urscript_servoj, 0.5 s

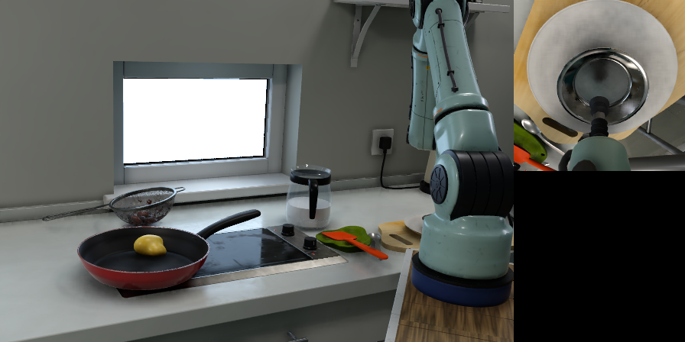R joints 66 35 -14 120 18 27 -9, 294 -510 57, 0 0 -100, -100 -9 0, 40. Camera 318 1025 497, 29 -93 -23, -95 -30 5
servoj([1.1539, 0.6156, -0.2415, 2.0861, 0.3104, 0.4683, -0.1525])
rq_move(0)

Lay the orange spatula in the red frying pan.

servoj([0.8715, 0.4983, -0.2902, 2.1739, 0.2538, 0.5358, 0.0190])
